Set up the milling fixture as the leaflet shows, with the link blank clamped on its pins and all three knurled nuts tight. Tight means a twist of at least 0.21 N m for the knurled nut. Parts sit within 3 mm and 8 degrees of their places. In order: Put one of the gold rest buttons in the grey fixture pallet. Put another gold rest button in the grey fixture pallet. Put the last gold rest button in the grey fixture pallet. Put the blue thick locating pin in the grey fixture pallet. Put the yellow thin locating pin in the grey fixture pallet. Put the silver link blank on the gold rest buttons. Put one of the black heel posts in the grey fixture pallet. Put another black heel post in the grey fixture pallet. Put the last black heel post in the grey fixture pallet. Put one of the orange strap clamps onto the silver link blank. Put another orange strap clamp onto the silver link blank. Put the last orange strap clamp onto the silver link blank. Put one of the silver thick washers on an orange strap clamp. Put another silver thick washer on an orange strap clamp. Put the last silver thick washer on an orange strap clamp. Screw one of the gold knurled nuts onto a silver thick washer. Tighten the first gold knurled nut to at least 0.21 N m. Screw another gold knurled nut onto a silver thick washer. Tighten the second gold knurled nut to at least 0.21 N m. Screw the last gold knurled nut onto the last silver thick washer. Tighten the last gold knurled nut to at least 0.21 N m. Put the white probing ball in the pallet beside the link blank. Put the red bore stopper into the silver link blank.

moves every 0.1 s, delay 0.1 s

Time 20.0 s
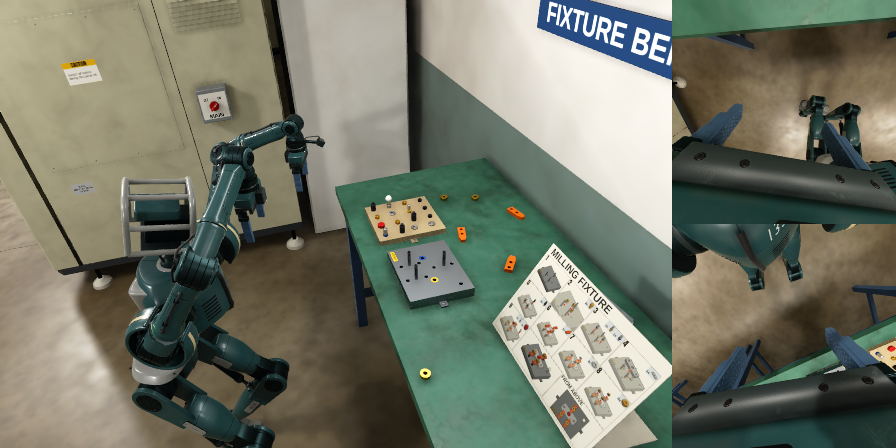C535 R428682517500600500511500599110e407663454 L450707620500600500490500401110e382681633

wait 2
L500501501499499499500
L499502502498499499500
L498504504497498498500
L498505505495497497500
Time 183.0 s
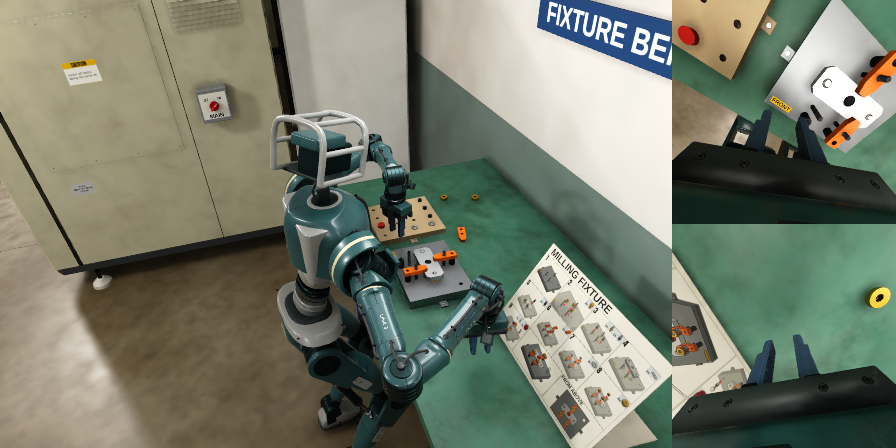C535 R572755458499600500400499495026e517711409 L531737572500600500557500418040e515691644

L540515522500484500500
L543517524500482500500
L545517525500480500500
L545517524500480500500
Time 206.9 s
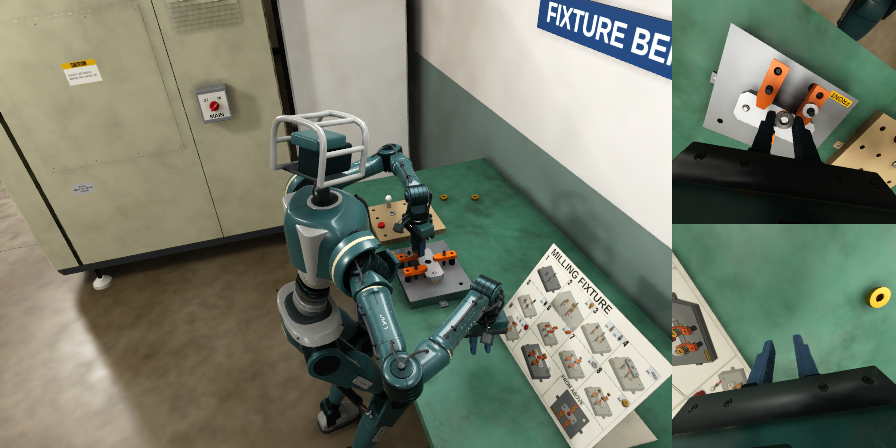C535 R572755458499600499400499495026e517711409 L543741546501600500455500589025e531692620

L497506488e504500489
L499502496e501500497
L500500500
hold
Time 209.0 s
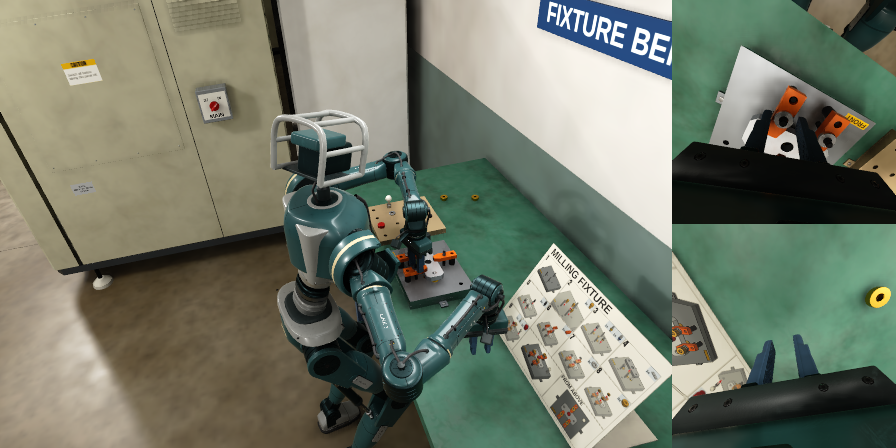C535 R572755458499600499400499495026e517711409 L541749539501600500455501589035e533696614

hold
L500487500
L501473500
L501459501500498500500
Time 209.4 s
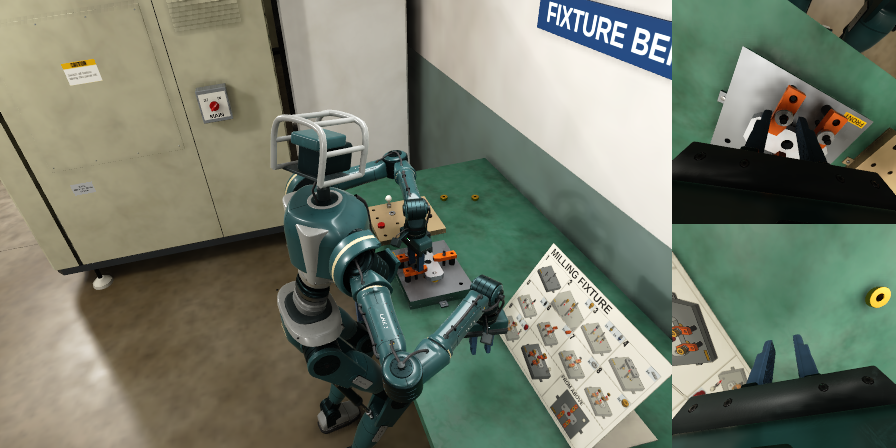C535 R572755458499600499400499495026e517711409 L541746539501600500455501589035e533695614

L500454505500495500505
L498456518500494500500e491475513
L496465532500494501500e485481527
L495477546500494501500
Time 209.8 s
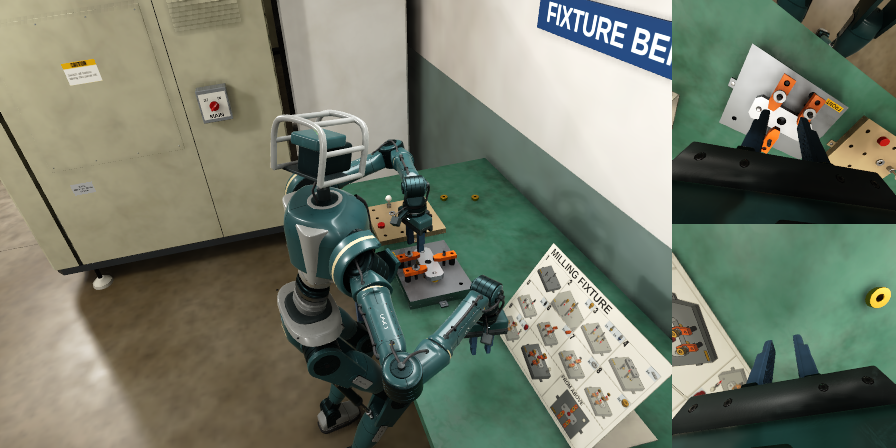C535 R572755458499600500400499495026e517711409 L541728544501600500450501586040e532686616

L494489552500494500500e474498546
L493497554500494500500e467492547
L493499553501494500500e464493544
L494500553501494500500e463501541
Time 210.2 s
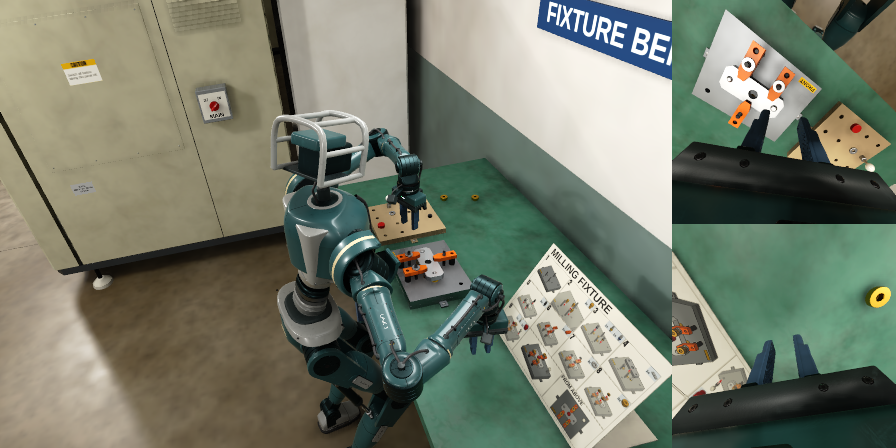C535 R572755458499600500400499495026e517711409 L538724565501600499442501582040e521682635

L493501554500495501500e461509539
L492501555500495501500e458509536
L491500556501494500500
L492500554501494500500
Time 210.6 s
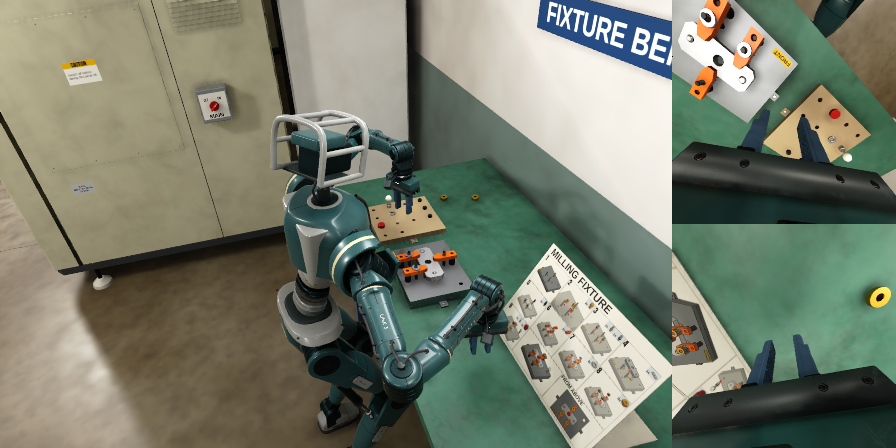C535 R572755458499600500400499495026e517711409 L536724588500600499436501577040e505684652

L492499554500494501500
L492499555500494501500
L493500554501494500500
L493503554501494500500
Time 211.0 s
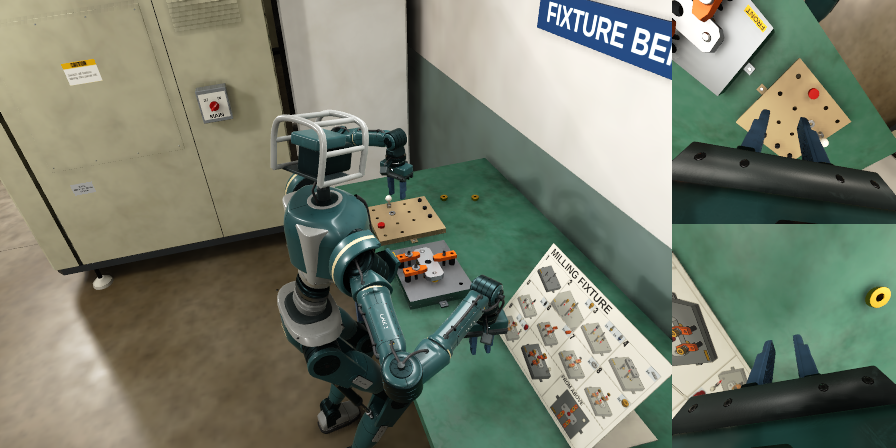C535 R572755458499600500400499495026e517711409 L533723611500600499429501571040e486689663

L493507553501494500500
L494516552500494500500e462508506
L495526547500494500500
L497537534501494500500
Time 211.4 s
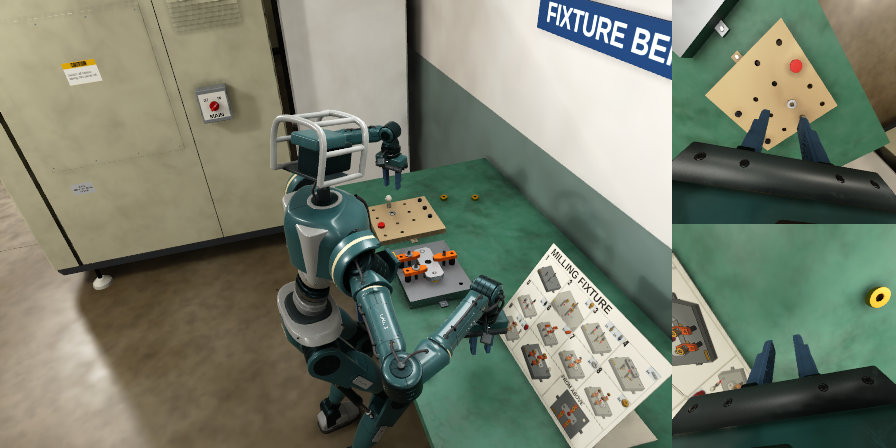C535 R572755458499600500400499495026e517711409 L531728633500600499424501564040e469693667

L497546520501494500500
L499550508501494500500
L499547502500495500500
L500537499500497500500
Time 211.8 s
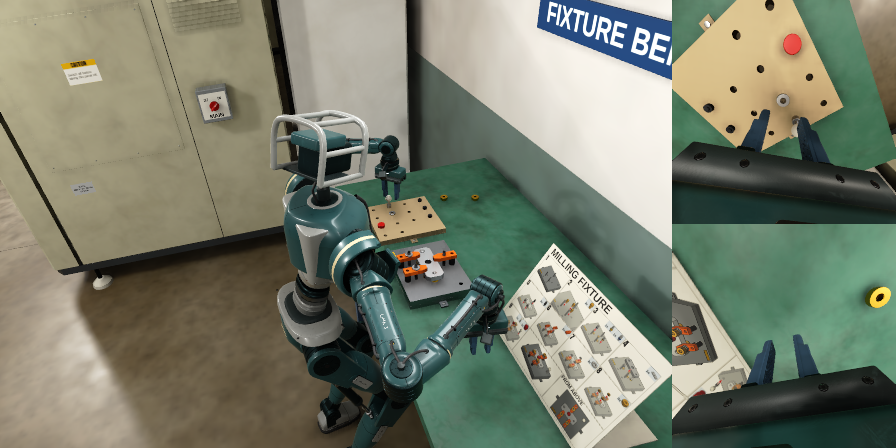C535 R572755458499600500400499495026e517711409 L530747641500600500418500558040e461699668

L500526499
L500514499
hold
hold
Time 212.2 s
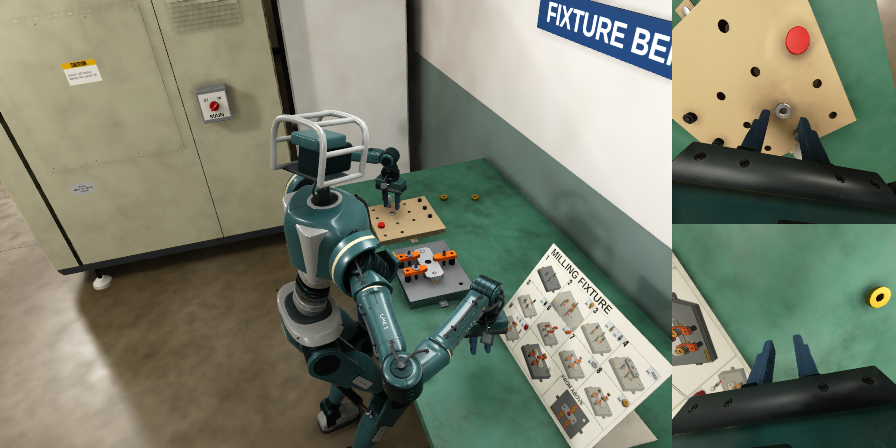C535 R572755458499600499400499495026e517711409 L530756640500600500417500556040e460702668

hold
L501507499
L501514498
L501515499
L500510499
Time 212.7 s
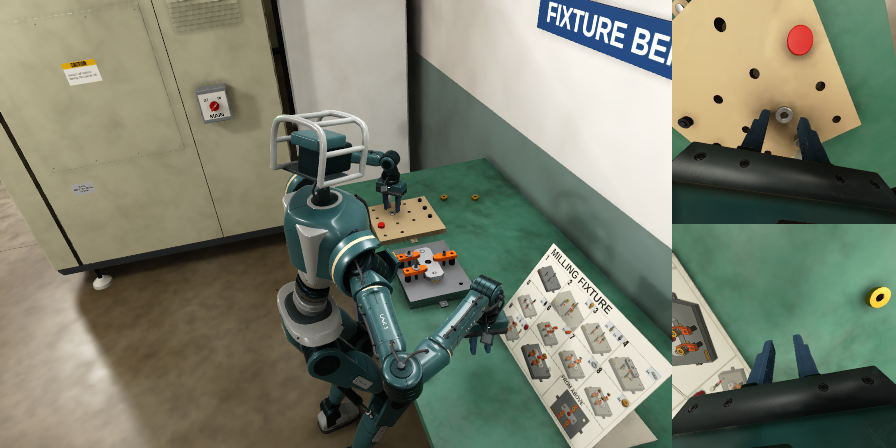C535 R572755458499600499400499495026e517711409 L530760640500600500417500556040e461703668

L500507499
L500507499
L500505500
L500502500
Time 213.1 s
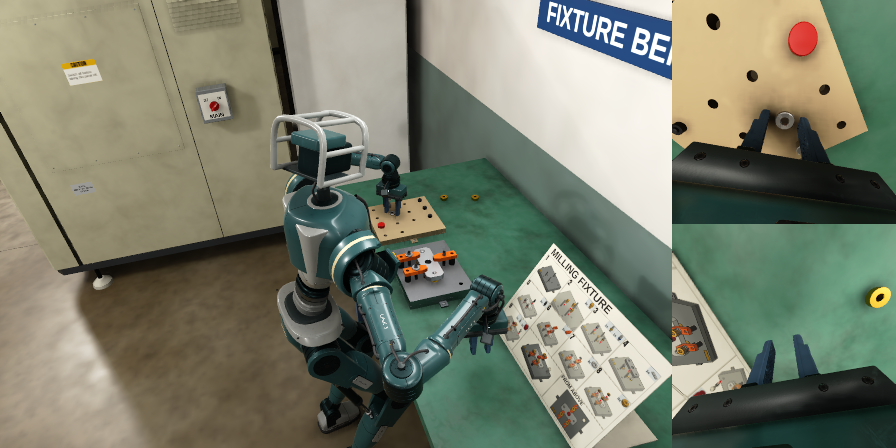C535 R572755458499600499400499495026e517711409 L530763640500600500417500556040e461704668

hold
L500500500500500500460
hold
hold
hold
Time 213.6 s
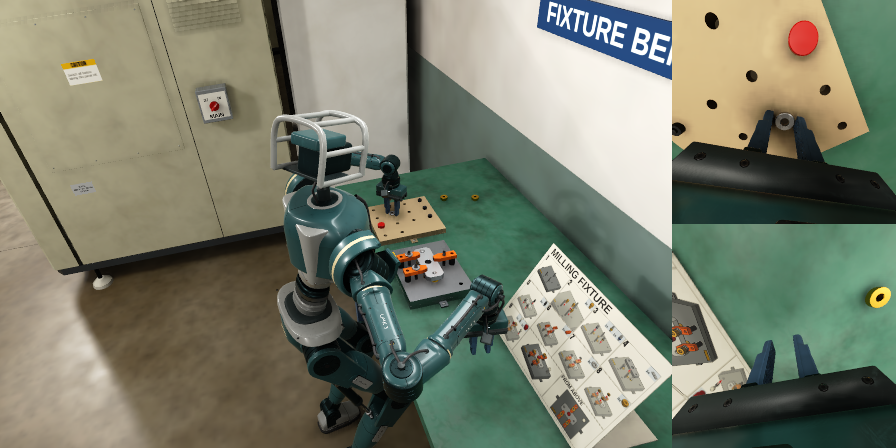C535 R572755458499600499400499495026e517711409 L530763640500600500417500556026e461704668

hold
hold
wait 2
L501486499
L502472495
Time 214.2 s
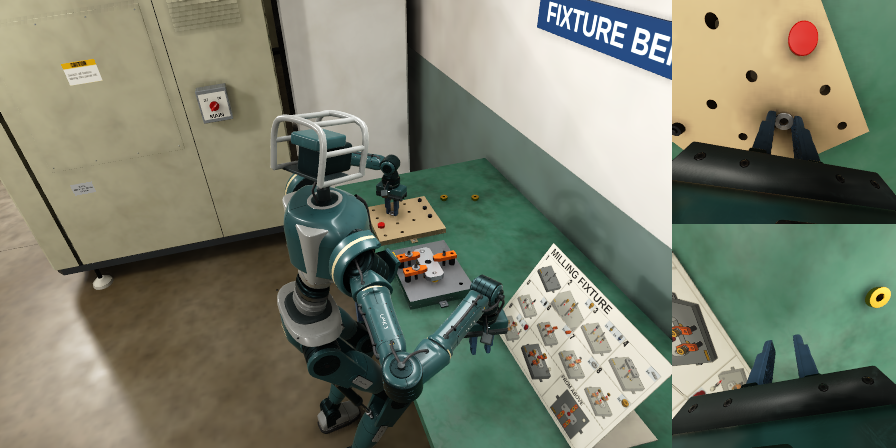C535 R572755458499600499400499495026e517711409 L530763640499600500417500556023e461704668

L507462486
L512461475
L518467464500500500500
L521475455
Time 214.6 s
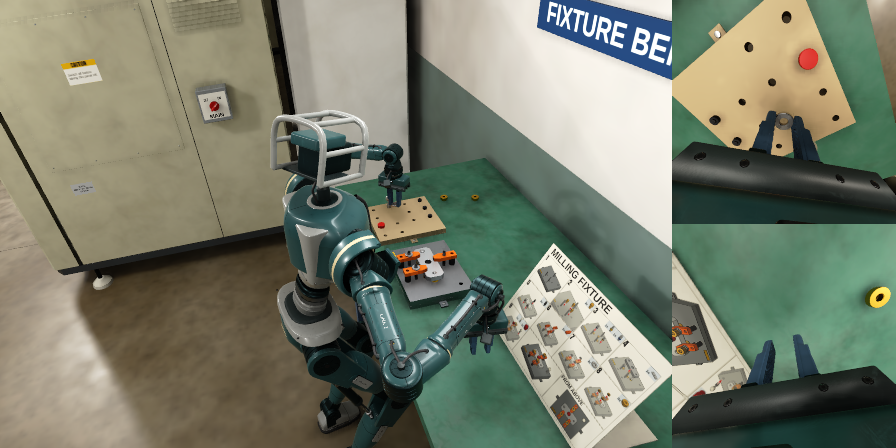C535 R572755458499600499400499495026e517711409 L533748632500600500417500556023e466701668

Re500500500 L523483449e551492490
L522490448500499500500e551492486
L522494446e553495481
L523496447e552498477
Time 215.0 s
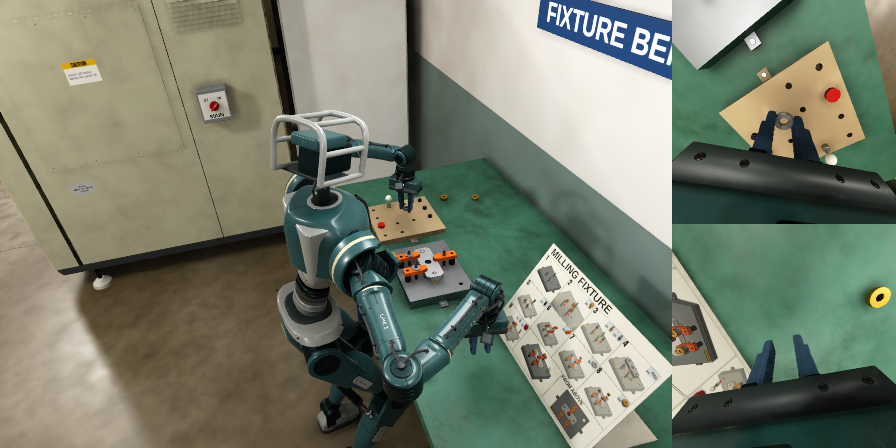C535 R572755458499600499400499495026e517711409 L542741611500600500417499555023e486698663

Re499497499 L524498447e550496473
L524499447
L524500446
L523499446
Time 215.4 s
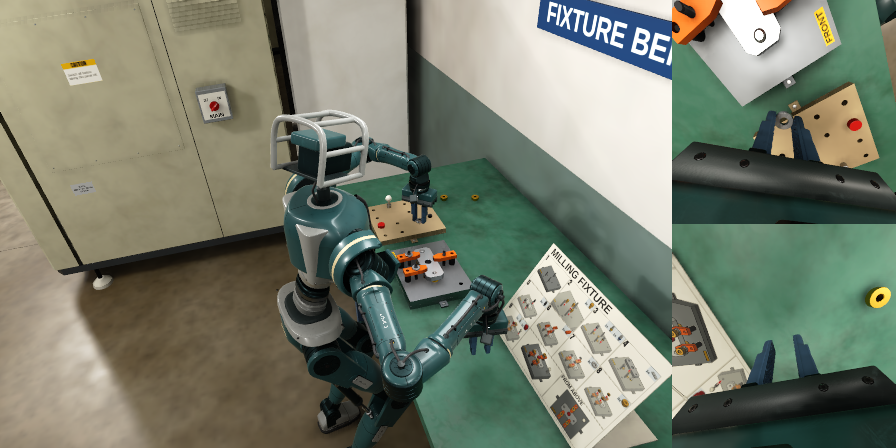C535 R572755458499600499400499495026e517710409 L552741589500600500417499555023e507697652

L522499447
L522499449
L522500451e530495457
Re500504501 L520502454e524496458
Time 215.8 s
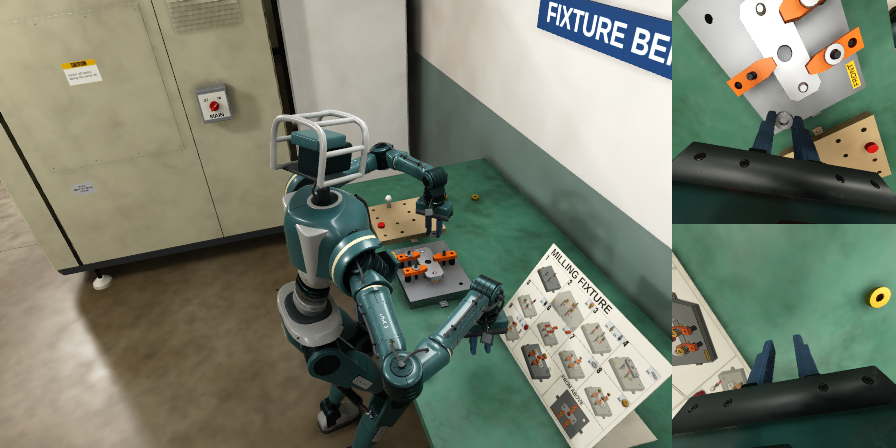C535 R572755458499600499400499495026e517710409 L560740567499600500417499555023e524696634

L515505465e517499468
L510508476
L505505489
L502502497
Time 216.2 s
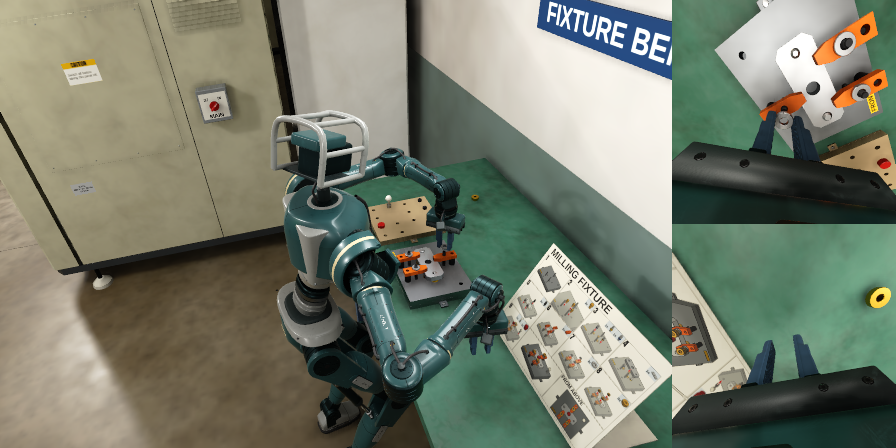C535 R572755458499600499400499495026e517711409 L566742553500600500417500555023e531695620

hold
hold
L498501500
L496503499
L497504499
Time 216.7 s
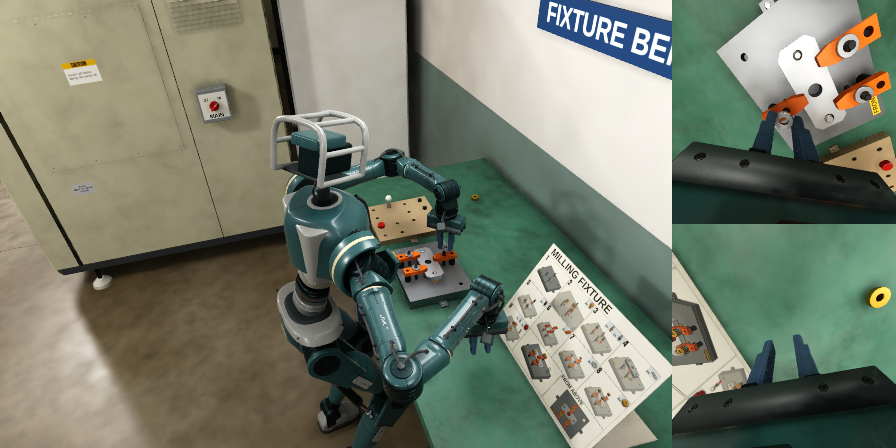C535 R572755458499600499400499495026e517711409 L566743553500600500417500555023e532696620

L499505500
L500507500
L500508500
L500506500
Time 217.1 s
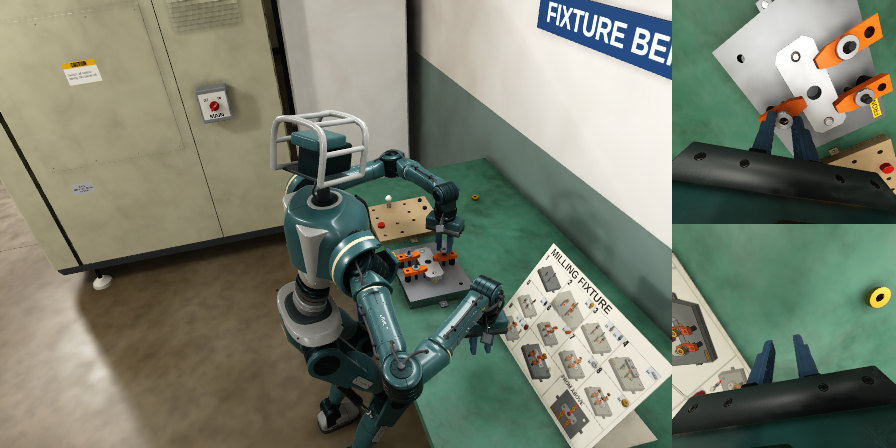C535 R572755458499600499400499495026e517711409 L565745553500600500417500555023e532697620

hold
hold
hold
L500503500
L500506499
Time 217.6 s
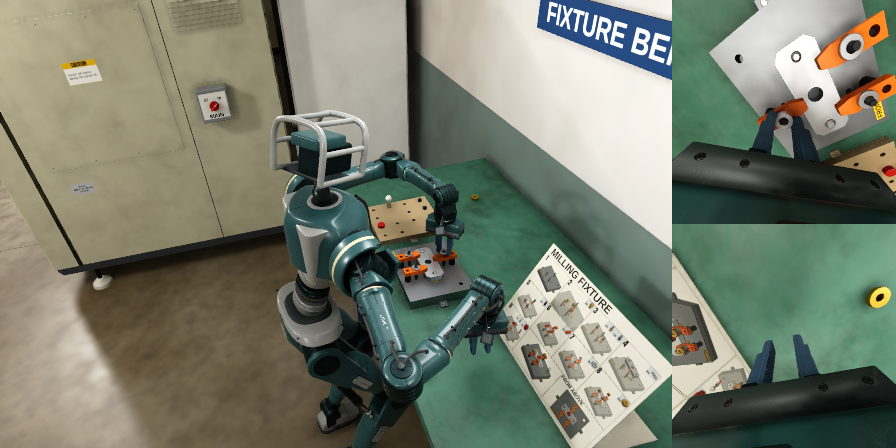C535 R572755458499600499400499495026e517711409 L565747553500600500417500555023e532698620

L500507499
L500505499500500500515
L500502500500500500512
hold
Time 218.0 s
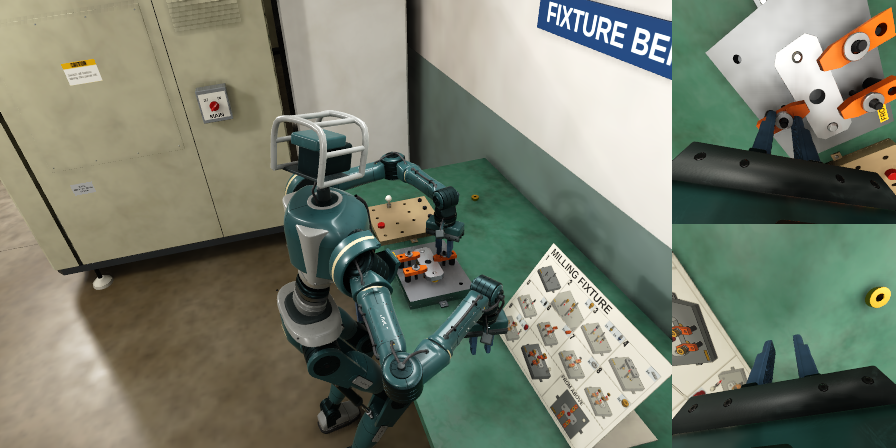C535 R572755458499600499400499495026e517711409 L565749553500600500417500555026e532699620

L500500500
hold
hold
L500493500
L500484500
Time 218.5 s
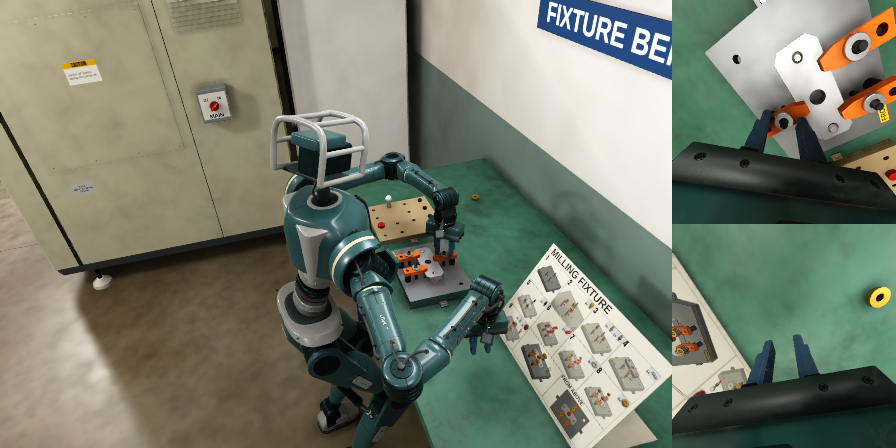C535 R572755458499600499400499495026e517711409 L565749553500600500417500555035e532699620

L500478500
L500477500
L500479500
L500484499
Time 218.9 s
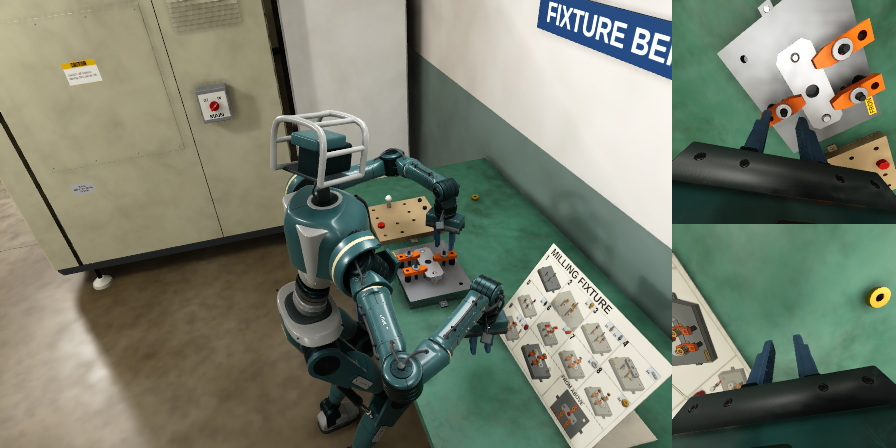C535 R572755458499600499400499495026e517711409 L565740553500600500417500555035e532695619

L500492499
hold
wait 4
L500501501
hold
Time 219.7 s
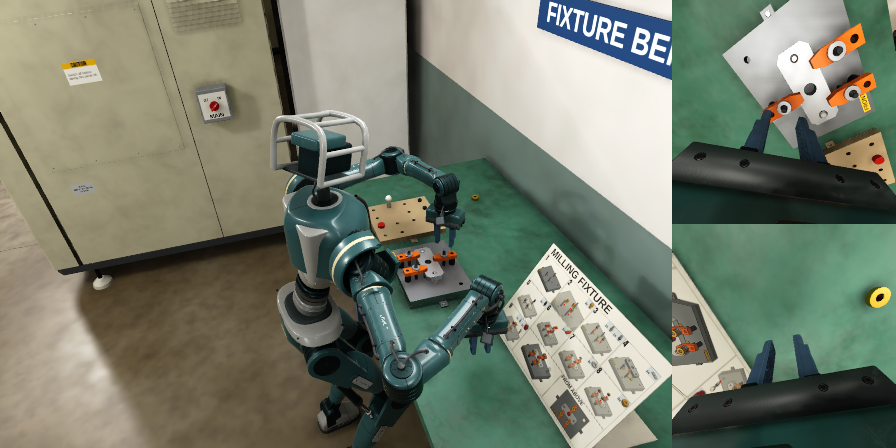C535 R572755458499600499400499495026e517711409 L565737552500600500417500555035e532693619

hold
hold
B500501496
B499503486
B497506472
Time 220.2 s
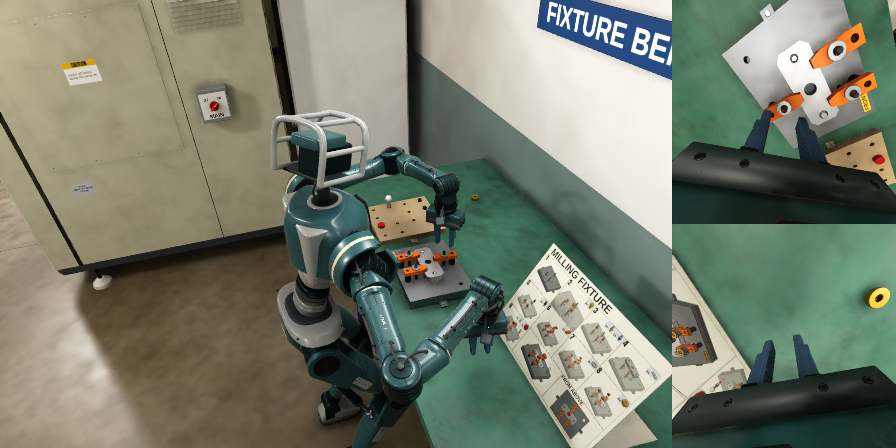C535 R572755458499600499400499496026e517711409 L565737552500600500417500556035e532694619

B496510457
B496513445
B495516434
L500500500 B494517428
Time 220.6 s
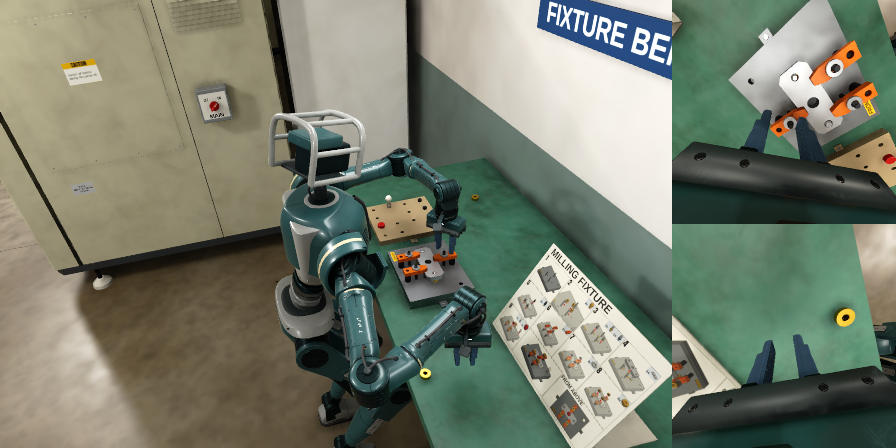C535 R558755448499600500400499509026e500711407 L564737543500600500425500566035e539694614

B494518424
B495517426
B495516429
B495515434
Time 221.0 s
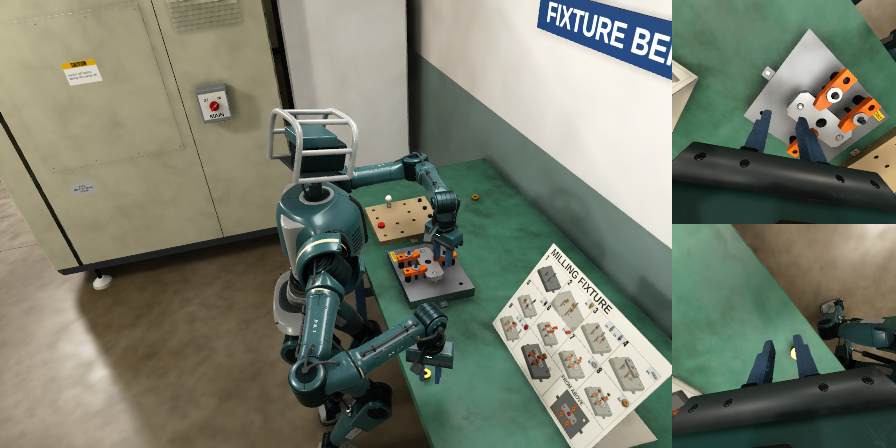C535 R533755437499600500405499530026e468711410 L559737528500600500441500581035e550693604

B496513445
B497510456
B498507471
B498503486
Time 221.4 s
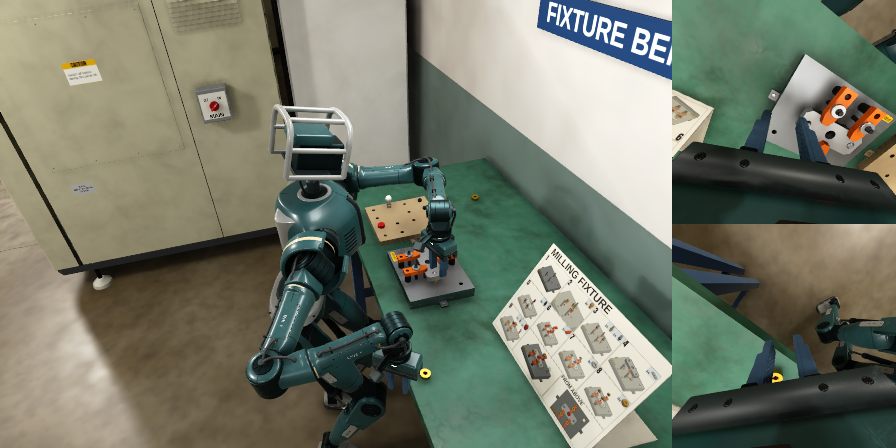C535 R515755433499600500410499544026e444711416 L554737519500600500454500589035e557693594

hold
hold
hold
hold
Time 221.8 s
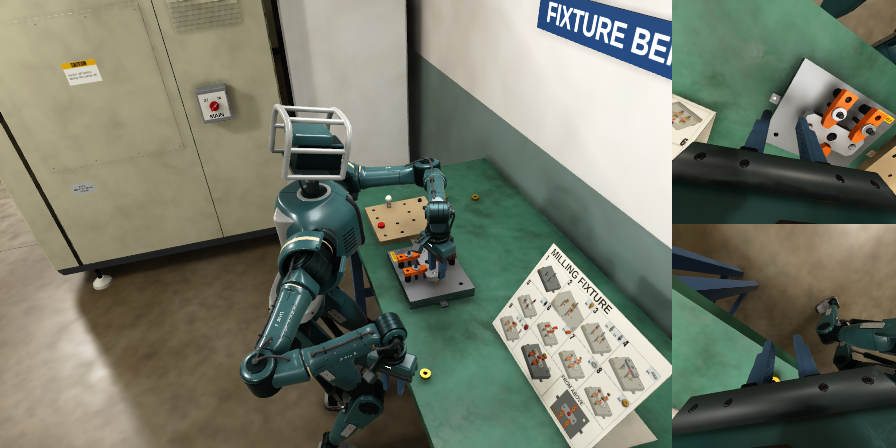C535 R513755433499600500411499545026e440711417 L554737518500600500455500589035e558693592

hold
L502502513500497500511
L505504527500494500500
L508505543500490500500
L510506551500488500500
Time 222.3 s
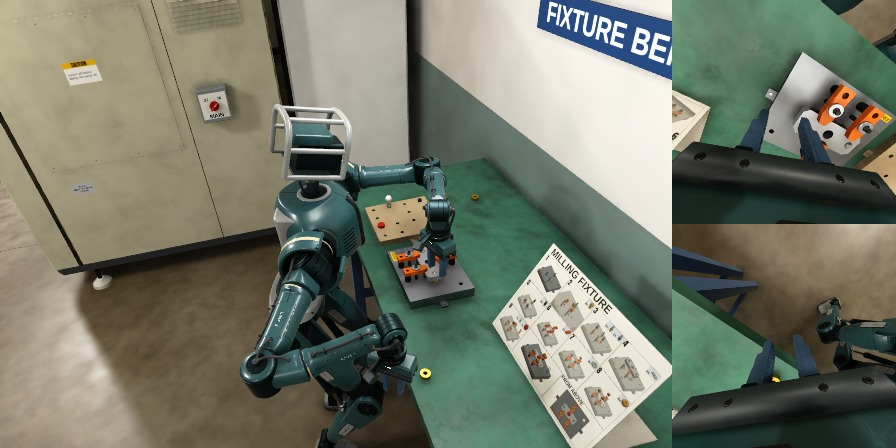C535 R513755432499600500411499545026e441711417 L555738523500600500452500588046e558694598

L510507555500486500500
L511507556500486500500e491505554
Re500500500 L511507557501486500500e486503555
L511508557501486501500e482502554
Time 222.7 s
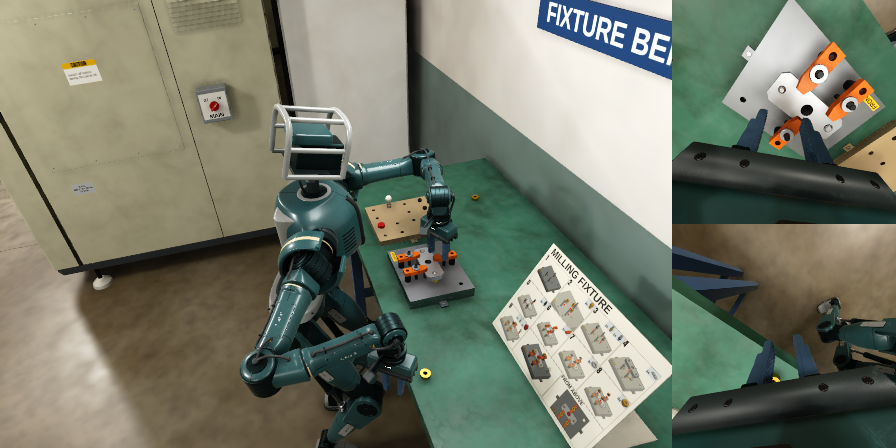C535 R513755433499600500411499545026e440711417 L559741545501600499436501577046e557697620

L511507556501486501500e479506551
L511505555500485500500e476504547
L510507555500485500500
L510508555500486500500
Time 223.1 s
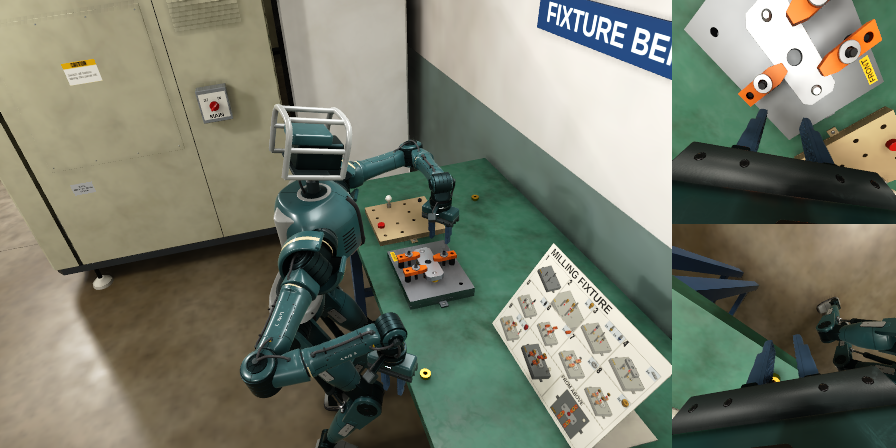C535 R513755433499600500411499545026e440711417 L564743569500600500421500562046e549699642

L511507555501486500500
L511507555501486500500
L511507555500486500500
L511508556500486500500
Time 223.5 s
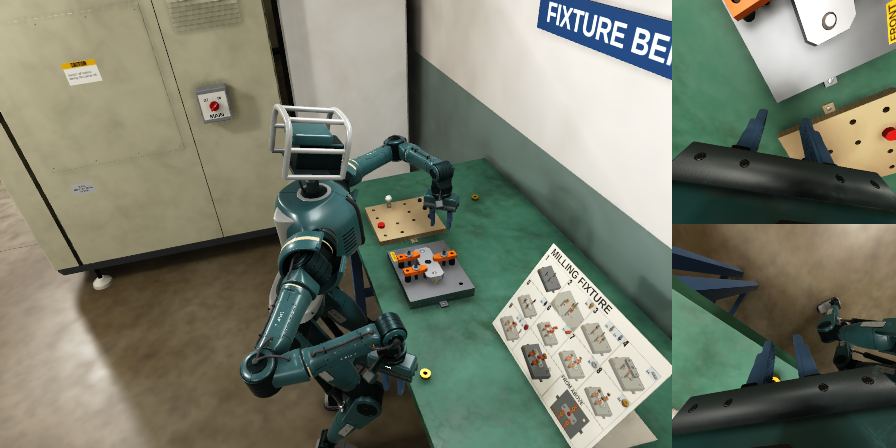C535 R513755433499600500411499545026e440711417 L569747592500600500410500544046e536701659

L511508557501485500500
L511508556501485500500
L512507555500486500500
L513506555500486500500e476496514
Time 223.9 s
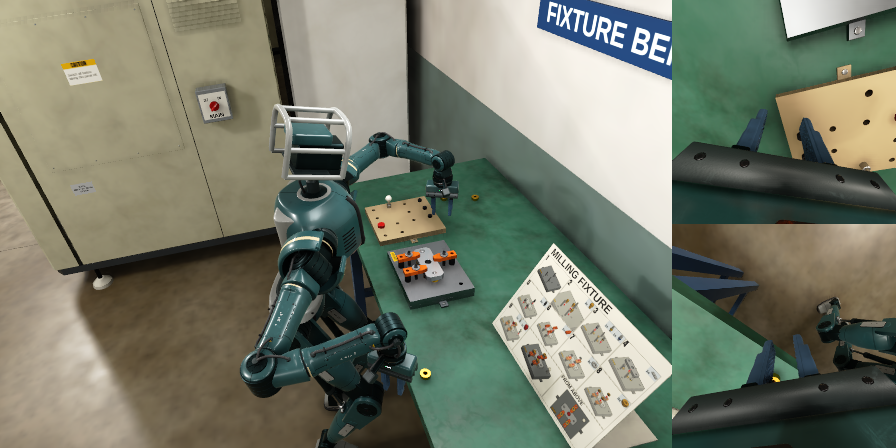C535 R513755433499600500411499545026e440711417 L574750615500600500403500524046e522702669

L512506556501486500500
L512506556501486500500
L512506556500485500500
L512506555500485500500
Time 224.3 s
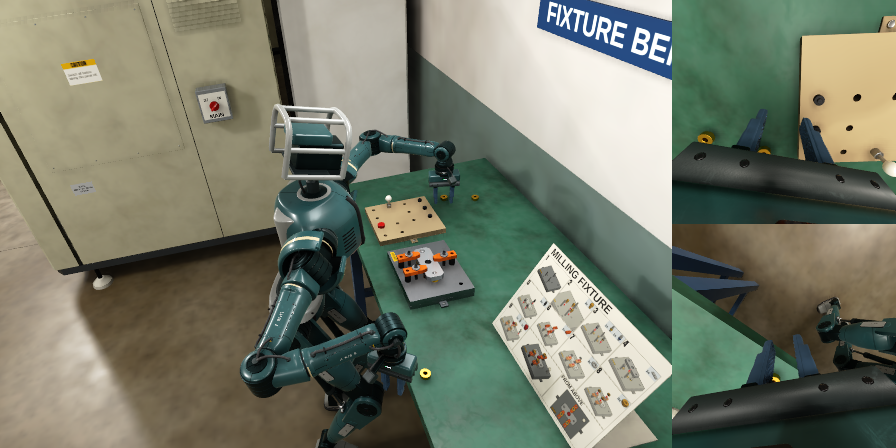C535 R513755433499600500411499545026e440711417 L580753638500600500400500504046e514701674

L510509552501487500500
L509513547501488499500
L506515535500492499500
L503515522500496500500
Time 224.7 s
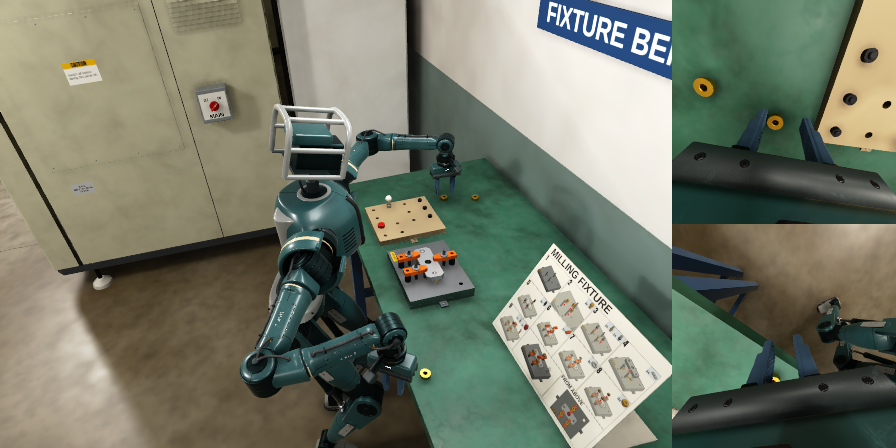C535 R513755433499600500411499545026e440711417 L585756660500600500401500484046e511702675

L501509509
hold
hold
L500500500
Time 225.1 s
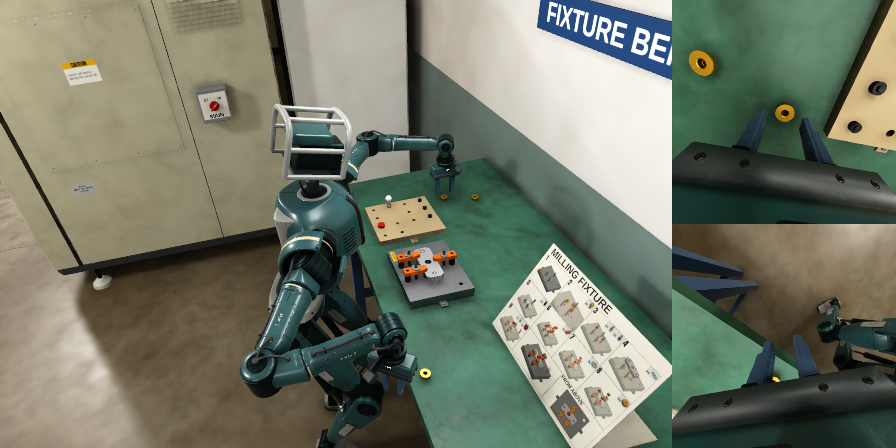C535 R513755433499600500411499545026e440711417 L586760666500600500402500481046e511702675

L500502500
L500508499
L499514498
L499514498
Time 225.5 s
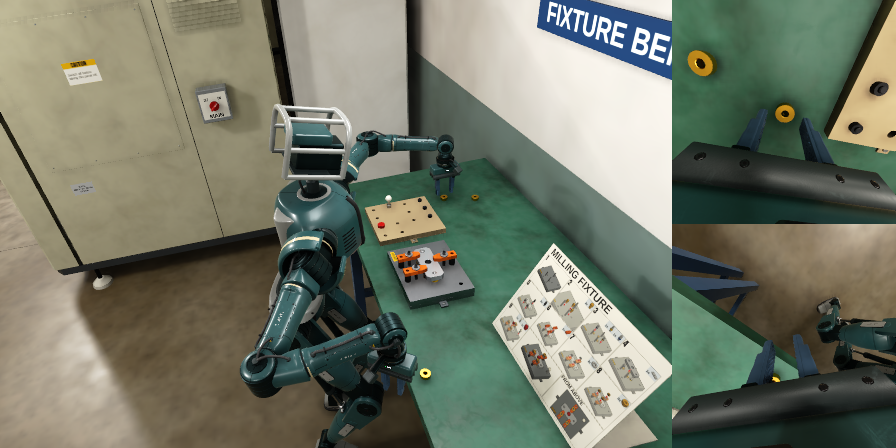C535 R513755433499600500411499545026e441711417 L586762666500600500402500481046e511703675

L499510499
L500507500
L500507500
L500505500
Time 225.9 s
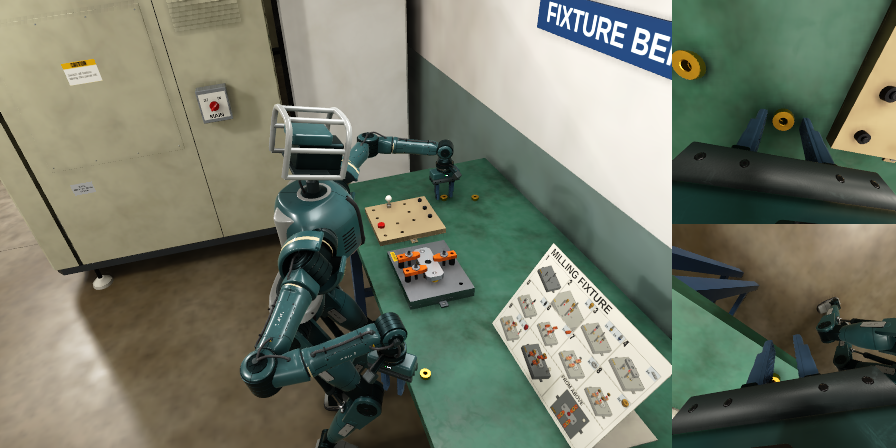C535 R513755433499600500411499545026e441711417 L585766665500600500402500481046e511703675

hold
hold
L500500500500500500460
L500500500500500500460
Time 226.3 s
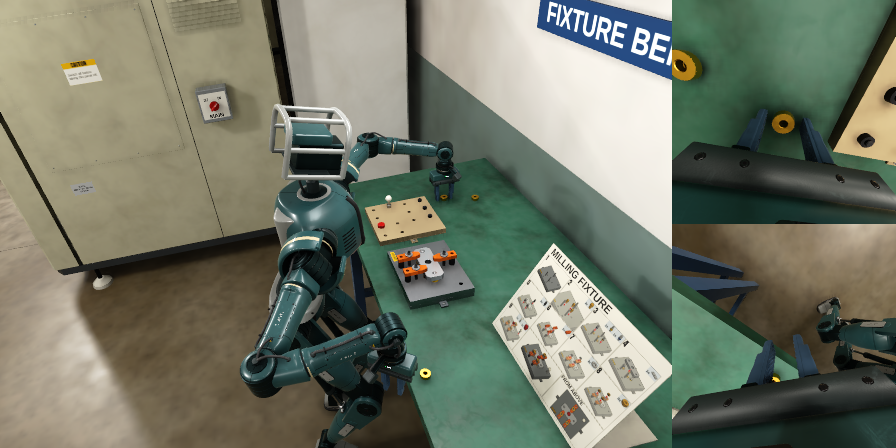C535 R513755433499600500411499545026e441711417 L585768665500600500402500481046e511704675

L500500500500500500460
L500500500500500500465
hold
hold
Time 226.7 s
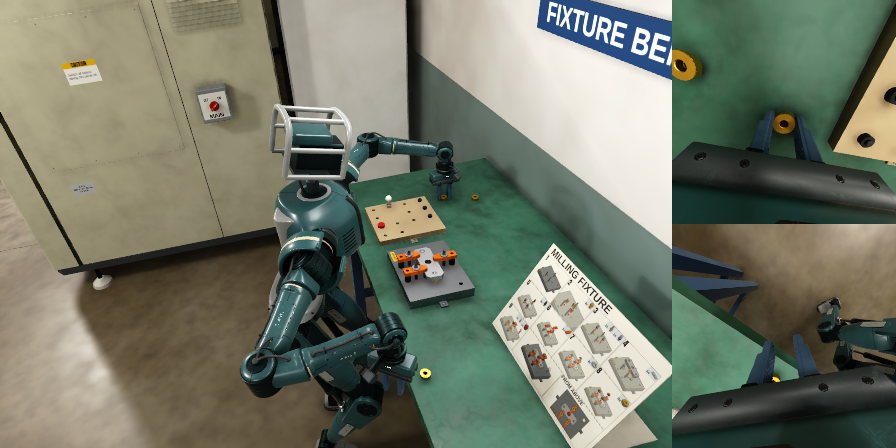C535 R513755433499600500411499545026e440711417 L585768665500600500402500481027e511704675

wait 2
L500488499500496500500
L499476496500492500500
L495464489500484500500
L491459481500477500500
